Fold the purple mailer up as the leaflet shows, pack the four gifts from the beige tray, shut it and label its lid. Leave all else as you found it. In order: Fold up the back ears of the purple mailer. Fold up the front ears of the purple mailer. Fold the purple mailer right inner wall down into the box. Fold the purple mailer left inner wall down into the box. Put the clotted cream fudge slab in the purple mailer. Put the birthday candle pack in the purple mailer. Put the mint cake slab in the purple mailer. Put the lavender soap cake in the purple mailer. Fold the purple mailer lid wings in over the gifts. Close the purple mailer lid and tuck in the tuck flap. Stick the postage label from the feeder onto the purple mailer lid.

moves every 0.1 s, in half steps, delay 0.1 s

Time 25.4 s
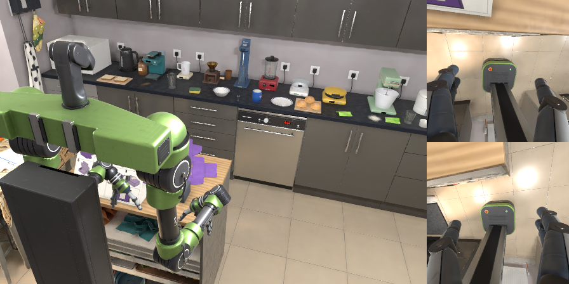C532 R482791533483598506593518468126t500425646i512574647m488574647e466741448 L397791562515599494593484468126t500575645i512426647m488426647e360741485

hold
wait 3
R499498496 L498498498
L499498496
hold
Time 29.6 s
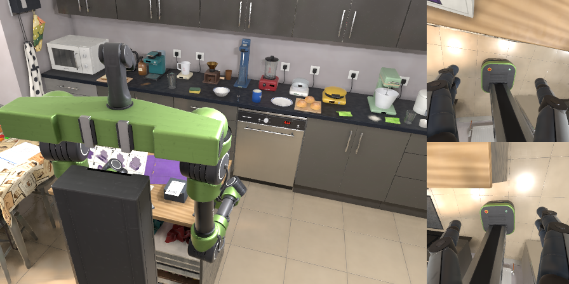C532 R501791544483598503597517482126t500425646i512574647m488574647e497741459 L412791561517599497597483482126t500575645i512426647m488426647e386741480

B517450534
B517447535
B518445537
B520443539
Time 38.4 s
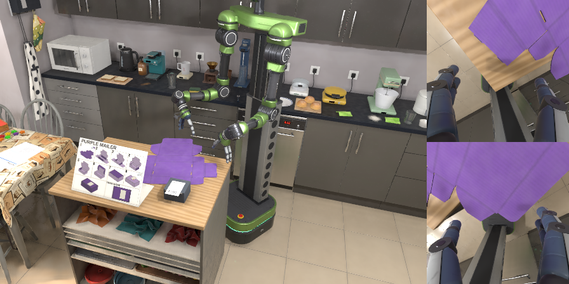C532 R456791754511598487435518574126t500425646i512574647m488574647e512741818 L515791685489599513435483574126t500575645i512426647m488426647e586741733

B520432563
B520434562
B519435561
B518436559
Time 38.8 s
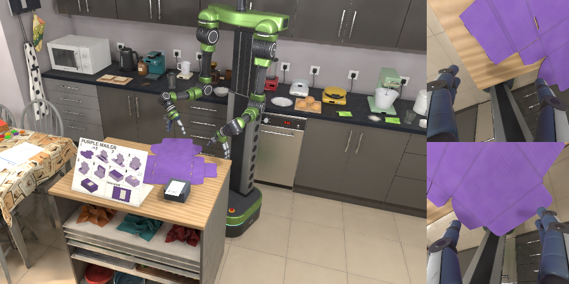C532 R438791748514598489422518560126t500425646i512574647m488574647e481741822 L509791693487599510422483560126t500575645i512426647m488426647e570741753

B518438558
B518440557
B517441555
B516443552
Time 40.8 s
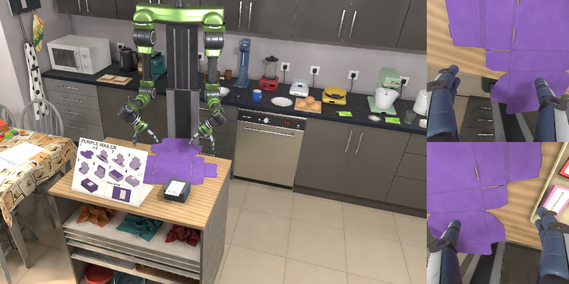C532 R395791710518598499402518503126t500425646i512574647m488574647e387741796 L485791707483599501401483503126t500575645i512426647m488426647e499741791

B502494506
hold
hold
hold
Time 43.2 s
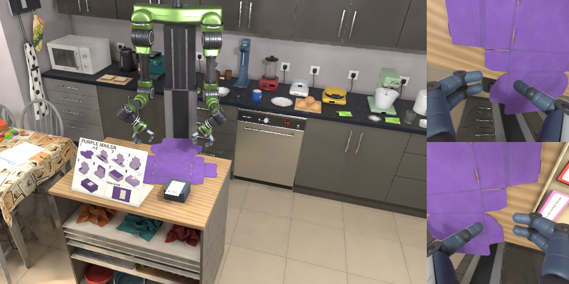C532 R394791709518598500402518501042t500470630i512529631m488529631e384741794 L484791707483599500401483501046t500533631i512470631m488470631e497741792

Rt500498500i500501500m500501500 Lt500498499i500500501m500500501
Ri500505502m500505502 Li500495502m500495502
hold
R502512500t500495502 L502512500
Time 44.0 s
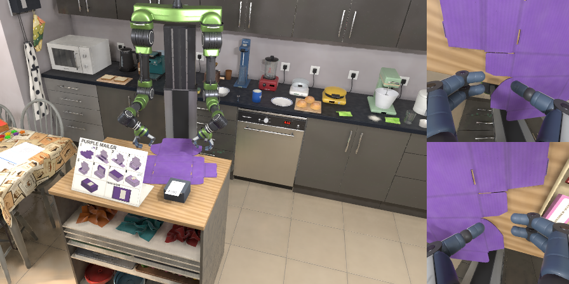C532 R395801707518598500402518500040t500471629i512528631m488528631e384741792 L485801706483598501402483501039t500529629i512473631m488473631e497741790

R506602491 L507602495
R503572496 L502572500
R502540502 L500538502
hold
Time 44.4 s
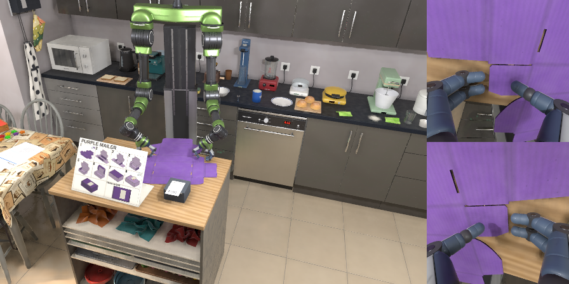C532 R396817705518598500402518500040t500471629i512528631m488528631e383740787 L486817705483598501402483500039t500529629i512473631m488473631e498740786

hold
hold
L500502502i500499500
Lm500499500
R508502502 L493500503
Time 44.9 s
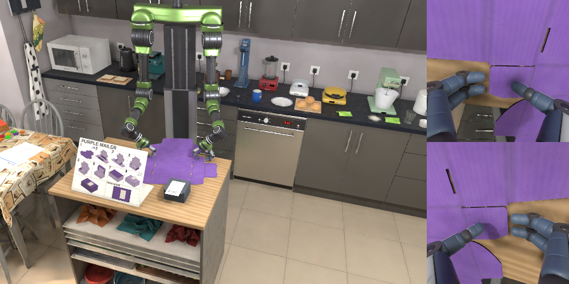C532 R396818705517599500401517500039t500471629i512527630m488527630e383740786 L486818705483599500401483500039t500529629i512473630m488473630e498740786

R516502503 L483500503i500499501
R522502502i500501501m500501501 L477500501i500499501m500499501
R524500503 L477500501
R520494504 L484492501
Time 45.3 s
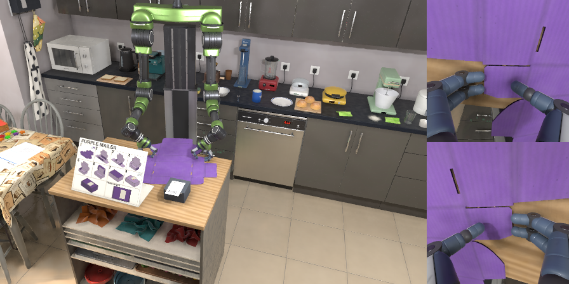C532 R398818705517599500401517500040t500471629i512528630m488529630e383740787 L484818705483599500401483500040t500529629i512471630m488471630e497740786

R516484503 L487484502
R514474503 L487474502i500503500m500503500
R514466503i500495499m500494499 L487466502i500506499m500506499
R518460504i500492498m500492498 L483462503i500508498
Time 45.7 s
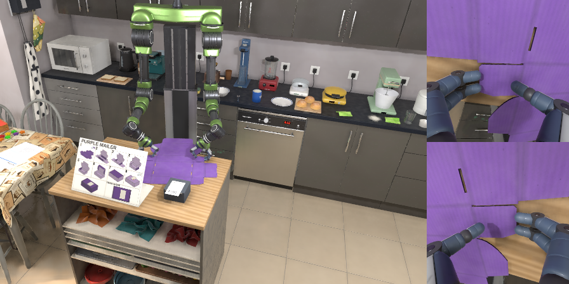C532 R400816705517599500401517500046t500471629i512534632m488534632e384741788 L482816705484599500401484500046t500529629i512466632m488466632e497741787

R522460504i500491497m500491497 L477460503500500502500i500509498m500509498
R528460504i500489497m500489497 L471462504i500511497m500511497
R534464503i500488496m500487496 L467464503i500512497m500512497
R540468504i500486496m500486496 L460470504i500514496m500514496
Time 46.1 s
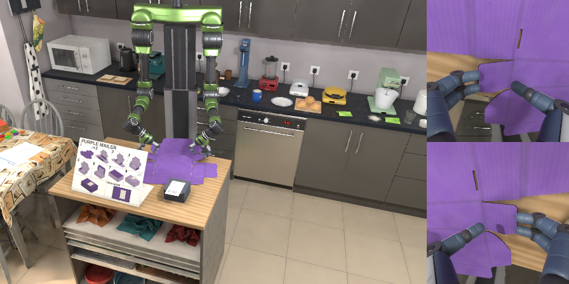C532 R402809705516599499401516500047t500471629i512535632m488535632e384741789 L480808705484599500401484500047t500529629i512465632m488465632e497741789

R544474503i500486496m500485496 L456474503i500515496m500514496
R540484504i500486497 L460484504i500514497m500514497
R532494504i500489499m500489499 L469494504i500512499m500512499
R528504504i500494502m500494502 L473504505
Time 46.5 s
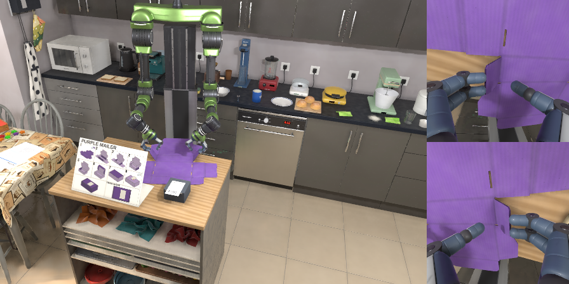C532 R408803705516599499401516500035t500471629i512523626m488523626e385741790 L474802705484599499401484500035t500529629i512477626m488477626e496741790

R530510504i500499504m500499504 L471510504i500502503m500502503
R536514503i500503505m500502505 L464516505i500497505m500497505
R540520504i500507507m500506507 L460520504i500493506m500493506
R544528503501500494500i500510508m500509508 L456528505501500506500i500490507m500490507
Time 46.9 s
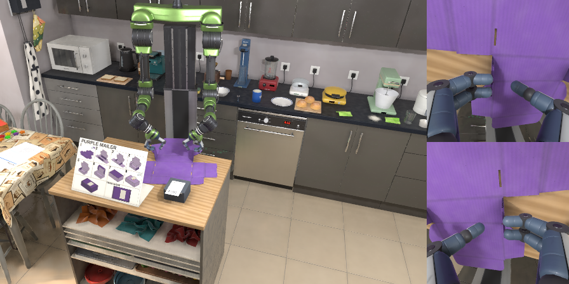C532 R412802705517599499401517500028t500471629i512516624m488516624e385741791 L470802705483599499401483500027t500529629i512484625m488484624e496741790

R546536503502500488500i500513509m500513509 L454538505502500511500i500487508m500487508
R546544503502500480500i500517510m500516510 L454546505502500521500i500484509m500484509
R546532497500500471500i500508502m500511504 L453540499500500529500i500487506m500487506
R540528502498500469500i500503499m500507501 L461530500500498533500i500493502m500493502
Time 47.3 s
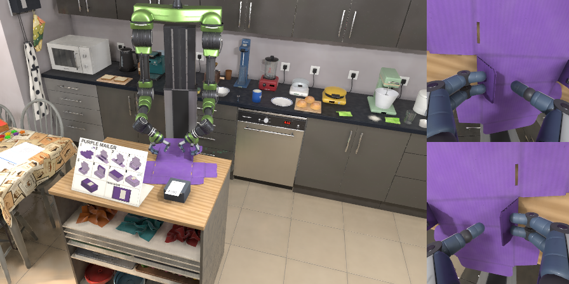C532 R421807705524597501403524500040t500471629i512528633m488528633e386741790 L462807705477597501403477500040t500529629i512472632m488472632e495741790

R532532504498500471500i500500498 L469532504498500530500
R523532507499500475500i500499498m500501499 L478532506499500524500i500499500m500501499
R514530503500500482500i500499499m500499499 L485528503498500518500i500500499m500503498
R508522500500500488500m500498499 L491522502i500502499m500504498
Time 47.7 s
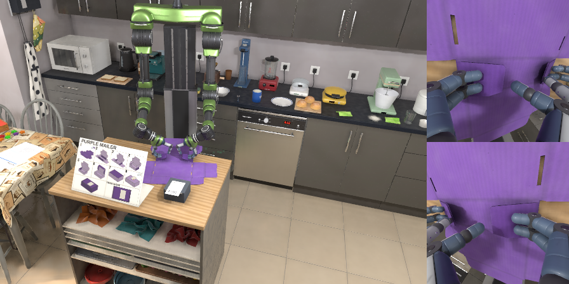C532 R426813705539592500408539500043t500471629i512529631m488532633e386741787 L456813705461592500408461500044t500529629i512467633m488468633e495741787

Rm500497499 L496514501501500506500i500502498m500503498
R502506502 Li500502499
Rm500498500 Li500502500
hold
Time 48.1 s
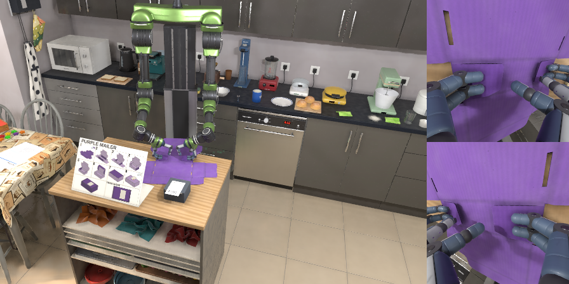C532 R427814705542591500409542500041t500471629i512528630m488529630e385740785 L456814705458591500409458500041t500529629i512470630m488472630e495740786

R502504502m500498500
Li500501501
R502500502m500499501 L500500502500500500500
R486484487500500508500i500500501 L518482483500500490500i500501502m500500501
R464462464500500522500 L541458457499500475500
R441452441500500531500 L570442437499500467500
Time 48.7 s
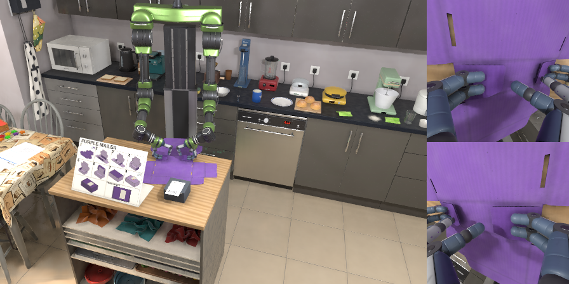C532 R426813704540592500408540500040t500471629i512528630m488527631e385740785 L457813704461592500408461500040t500529629i512472631m488472631e495740785

R425460428500500533500 L589440432500500467500
R436472415500500529500 L582430457499500477500i500500499
R457480401500500522500m500501500 L558412497496500491500
R491488392500496520500 L519412547489500506500
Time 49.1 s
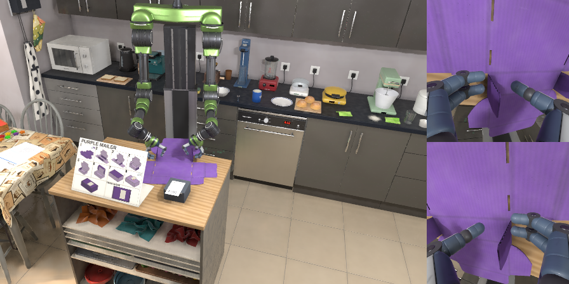C532 R415808691524597500403524500040t500471629i512528631m488527631e385739777 L471803694476597499403476500039t500529629i512473631m488472631e496739779

R520496392498492518500 L484428589484502519500
R537500410499490516500 L460456618483502525500
R538504434497490514500 L449478630483502525500
R528504461498492510500 L454494617488502518500
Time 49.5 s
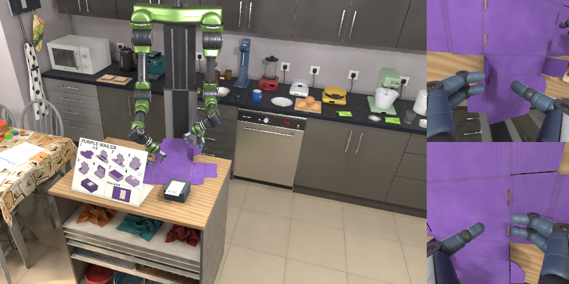C532 R417807674514599501401514496040t500471629i512528631m488528631e387732758 L468792707467594491406467503039t500529629i512473631m488472631e496741795

L465506591492502511500
L480508557
L490506529
L496502511
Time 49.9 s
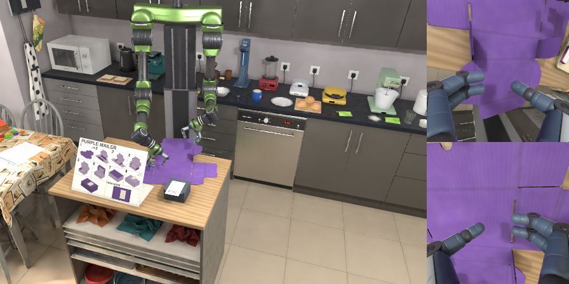C532 R420808670510599501401510493040t500471629i512528631m488528631e389728750 L463792721462591487408462506039t500529629i512473631m488472631e494740813

hold
hold
hold
hold
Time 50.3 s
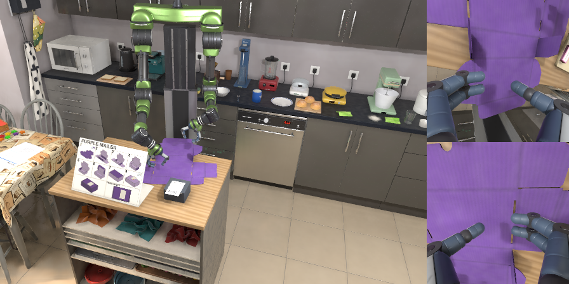C532 R420808670510599501401510493040t500471629i512528631m488528631e389728751 L463792722461591487408462506039t500529629i512473631m488472631e494740814

Rt500502500i500498500m500498500 L499524506t500501501i500499500m500499500
R500502502t500510500i500490500m500490500 L496548507500498500500
R500520500500502502500t500507500i500494500m500494500 L494566507t500501500
R500540500500504502500t500505497i500496498m500495498 L495568505i500499500
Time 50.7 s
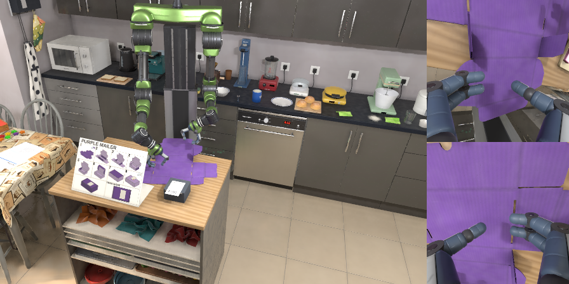C532 R420808670510599501401510493030t500476630i512523631m488524631e389728751 L462797723461591487408462505041t500530630i512472631m488472631e494740814

R502554500500506502500t500503500i500497500m500497500 L498558502
R502556500t500504501i500495500m500495500 L498544500500500500500
R502546502500504502500i500496501 L500524500
R499534504t500502499i500498499m500498499 L500510500
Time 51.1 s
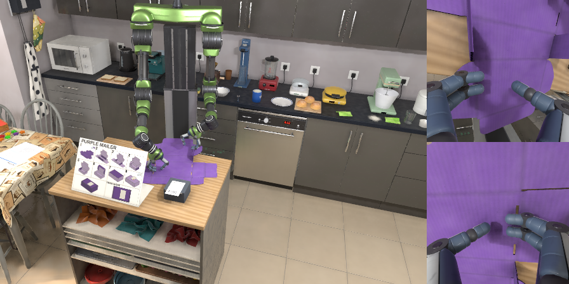C532 R420817670509600501401509496021t500481629i512519631m488519631e390726747 L462806722461591487408461505042t500530629i512471631m488471631e495740813

R499520504t500510494i500492496m500492496
R499514506t500515490i500489495m500489495
Rt500511494i500492498m500492498
Rt500494505i500505505m500505505 L500500500
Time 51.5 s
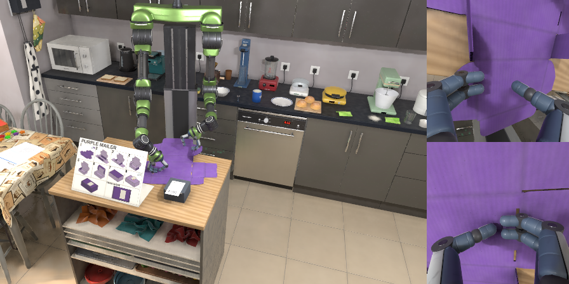C532 R420820670508600500400508497001t500492623i512510626m488510626e390724744 L462807723461591487408462505042t500530629i512471631m488471631e495740812

Ri500508506m500508506
Ri500510507m500509507
R499514504t500493504i500510507m500509507
R497526504496498499500i500510506m500509506
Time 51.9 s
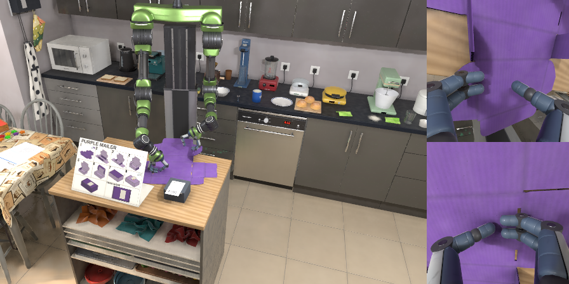C532 R420819669508600500400508497008t500487627i512512628m488512628e390724744 L462807723461591487408462505042t500530629i512471631m488471631e495740812

R497532504494498499500t500494503i500510506m500510506 L498496487
Rt500494504i500511507m500511507 L498488469502500500500
R497532504t500493505i500512507 L500478451506500501500
Rt500492505i500513507m500512508 L499466443510500500500
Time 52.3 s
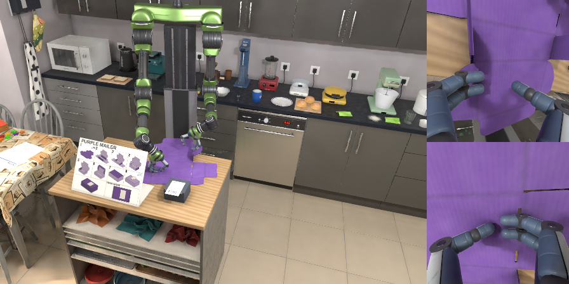C532 R420819669509600497400508496009t500486627i512512628m488512627e390723744 L462806721461591487408461505042t500530629i512471631m488471631e495740810

Ri500514508m500513509 L498460438513500498500
Rt500491506i500514508m500514509 L497460436516500499500
Rt500490506i500515508m500515510 L496464432518500500500
Rt500490507i500515509m500516511 L497472426520500500500
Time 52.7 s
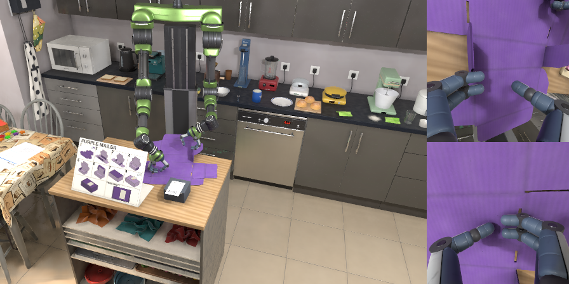C532 R421819669508600497400508496010t500486627i512513628m488513627e391723744 L462799712461592494408461502041t500530629i512472630m488471631e495741801

Rt500489507i500516509m500517511 L497480422520500500500
L498490420520502500500
Rt500490506i500515508m500518510 L498500420518502500500
L496508420516502501500i500498501
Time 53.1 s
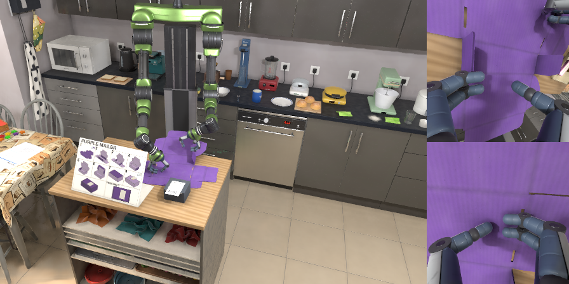C532 R421818668508600496400508496016t500482630i512517630m488514630e391723743 L462796701461592505408461497041t500530629i512472630m488471631e496740786

Rm500518509 L496514430512500500500
L497522444510502500500i500493504
Rm500519509 L497524463508502502500i500489506
Ri500512507 Li500485508
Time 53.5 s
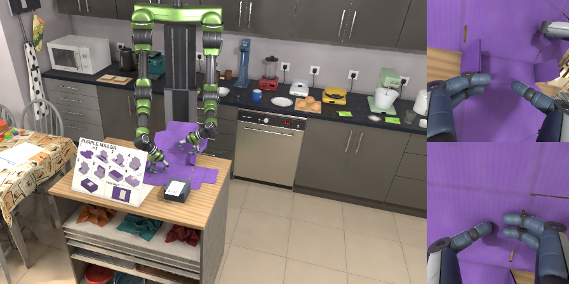C532 R421818668509600496400508496016t500482630i512517631m488514630e391723743 L461796691462592511408462495036t500530629i512482625m488471631e496737771

Rt500493504 L500520492i500482508
Rm500520509 Li500479509
Ri500511507 Li500477510
Rm500521509 Li500475510
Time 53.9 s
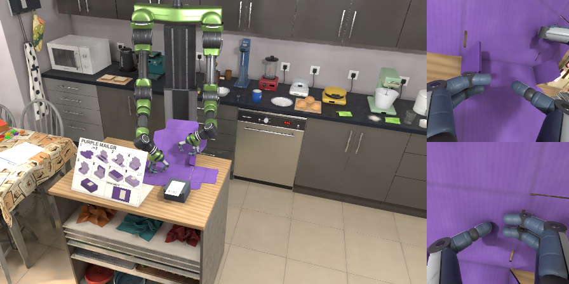C532 R421818668509600496400508496016t500482630i512517631m488514630e391723743 L461796689462592511407463495036t500530629i512482625m488471631e496736768

Li500472510
Rt500494504m500522509 Li500471510
Ri500510507 Li500470509
Li500469508
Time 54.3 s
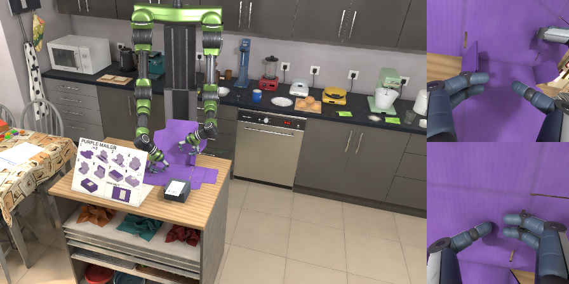C532 R421818668509600496400508496016t500482630i512517631m488514630e391723743 L461795689463592511407463495038t500530629i512478628m488471631e496736768

Rm500523509 Li500470508
Li500471507
Rt500495503
Ri500509507
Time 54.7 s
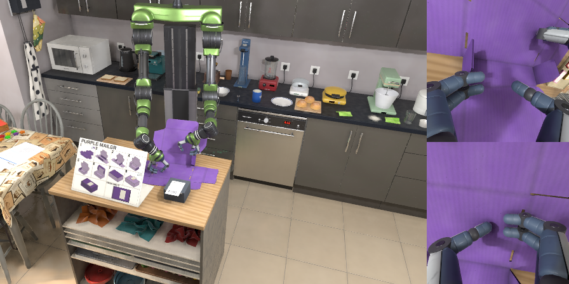C532 R421818668509600496400508496017t500482630i512517631m488515630e391723743 L461795689464593510407464495041t500530629i512472630m488471631e496736768

hold
Rm500523510 Li500476507
Rt500496503
Ri500509506 L503526496i500477507
L505518487i500478507
Rt500496502i500508506 L507516475
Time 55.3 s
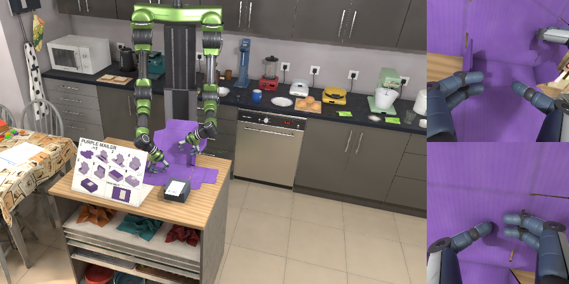C532 R421818668508600496400508496017t500482630i512517631m488515630e391723743 L461795688464593510407464495042t500530629i512470630m488471631e496736767

Rm500523509 L507516467i500481506
Rt500497502 L504520462i500486504
L500522459i500500502
Rt500497502i500507506m500523510 L498524459i500507501
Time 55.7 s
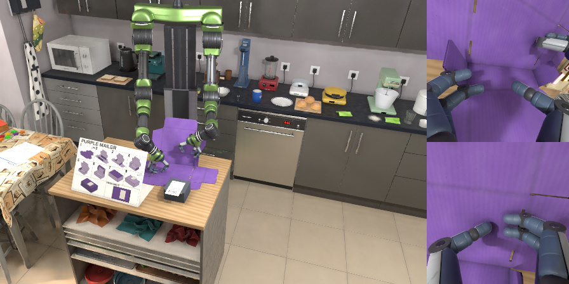C532 R421818668508600496400508496017t500482630i512517631m488516630e391723743 L463795684463592512407464495053t500530629i512449636m488471631e497734762

L496526460i500512501
L493528462i500514499
L493530464i500515497
Rt500497501i500506505 L493528472i500513496
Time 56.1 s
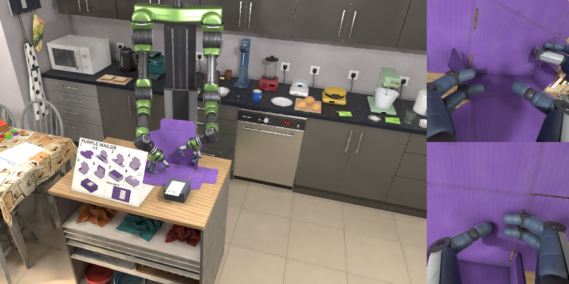C532 R421818668508600496400508496017t500482630i512517631m488516630e391723744 L463797677462592512407463495048t500530629i512459636m488471631e497730753

L494524478i500510496
Rt500498501 L495518487i500506497
Ri500506505 Li500501498
Ri500505505 Li500499500m500497501
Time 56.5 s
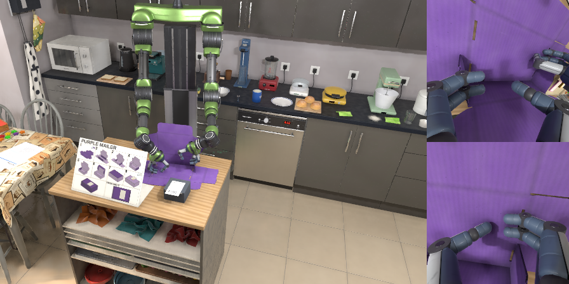C532 R421818668508600496400508496017t500482630i512517631m488516630e391723743 L462800673462591513408462494040t500530629i512473631m488473630e497726747

Li500498500m500496501
Rt500499501 Lm500496502
Lm500495502
L499508504t500499500i500501500m500498501
Ri500504505 L501496515500500502500t500494498i500505499m500503500
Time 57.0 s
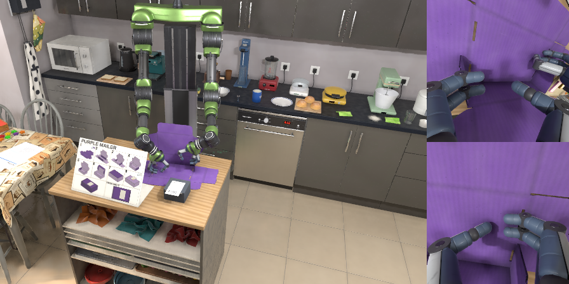C532 R421818668508600496400507496017t500482630i512517631m488516630e391723743 L462800673462592513408462494041t500530629i512471631m488473630e497726747

L502484529t500488495i500509497m500508498
Rt500500501 L502478539t500483491i500513495m500512496
L503476544t500503502i500499501m500498502
L505478546m500493503
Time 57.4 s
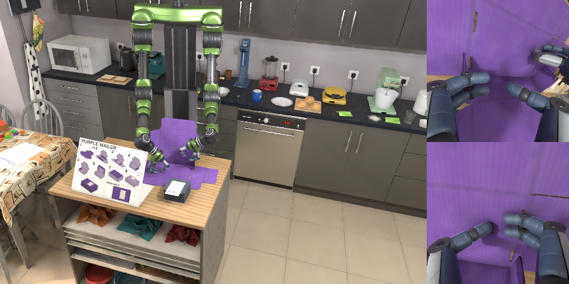C532 R421818668508600497400507496017t500482630i512517631m488516630e391723744 L463797677461591512408462494018t500517623i512481627m488482627e497730753

Ri500503505 L505476546m500492503
L505476544t500504502
L507472536499502496500m500499500
L514470521495506487500
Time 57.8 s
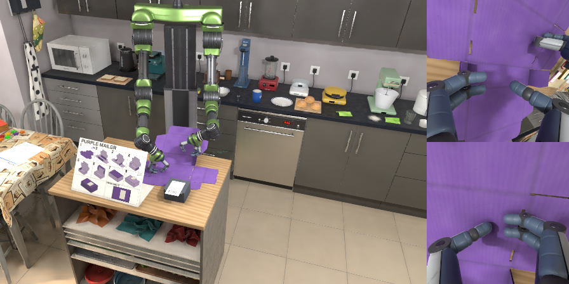C532 R421818668508600497400508496017t500482630i512517631m488516630e391723743 L464793685461591512408462494036t500527629i512475630m488474630e497734763

R492524517t500501501 L519472508491512476500
R492490517i500502504 L523486499488514469500
R486454518503500496500t500501500 L526498495487516465500
R455438521497502495500 L527506495485518462500
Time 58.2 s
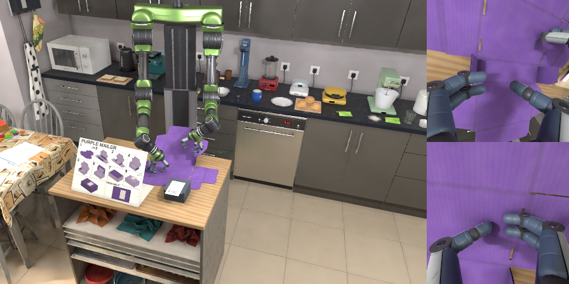C532 R421817668508600498400508496020t500483631i512518634m488521634e391725745 L468789686474596509403474502036t500527629i512474630m488474630e497736767

R420436524491504492500t500500499i500498498m500511503 L528508502483518462500
R394446538489506494500i500497496m500486494 L524508503486516467500
R387454546489508494500m500481492 L520506504489512475500
R389462555489508494500m500482492 L512504500493506484500
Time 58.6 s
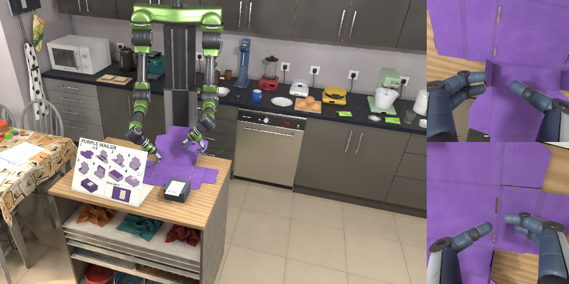C532 R408807672511599493401511498023t500483630i512517632m488530637e386732758 L473790686495600502401495513036t500527629i512474630m488474630e495737769

R394466562491508496500
R396468571490508498500
R401466576490508498500m500498499
R404464582490510498500
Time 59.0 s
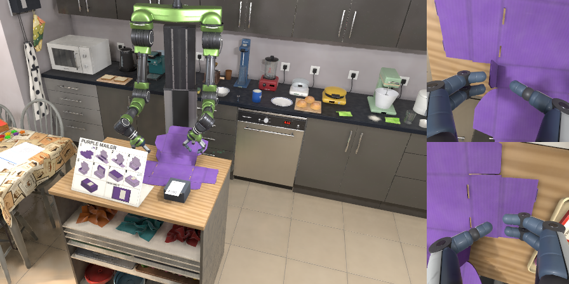C532 R390802682513598486401514502016t500483630i512516631m488517631e381737773 L474791685500600500401500514036t500527629i512474630m488474630e495737770

R409460586490510500500
R413458588489510502500
R415456587489510502500
R419452588489512502500
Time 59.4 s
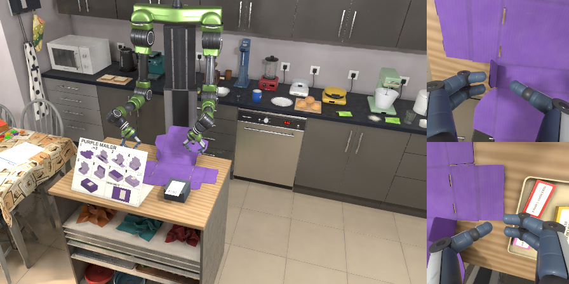C532 R374795695513597479401515507016t500483630i512516631m488516631e381740787 L474791686500600500401500514036t500527629i512474630m488474630e495737770

R421450588489512504500
R424448591489512504500
R430450592489512504500
R443458578491510504500
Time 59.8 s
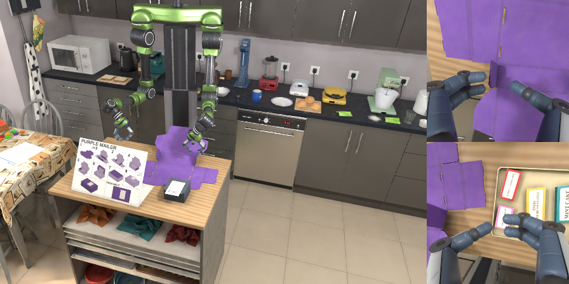C532 R361786710510595471402514512016t500483630i512516631m488516631e385741798 L474791685500600500401500514036t500527629i512474630m488474630e495737769

R461468560
R479480534
R491490516500502502500
hold
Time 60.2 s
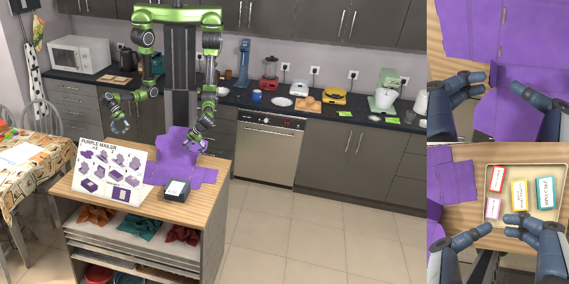C532 R354781718508594468402513515016t500483630i512516631m488516631e390741803 L474791686500600500401500514036t500527629i512474630m488474630e495737769

hold
hold
hold
hold
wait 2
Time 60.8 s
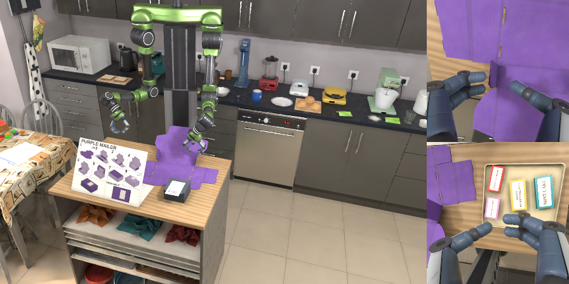C532 R354781719507594468402513516016t500483630i512516631m488516631e390741804 L474791685500600500401500514036t500527629i512474630m488474630e495737769

hold
L505522517500502500500
R502500502 L509544528
L508564532
L506570522
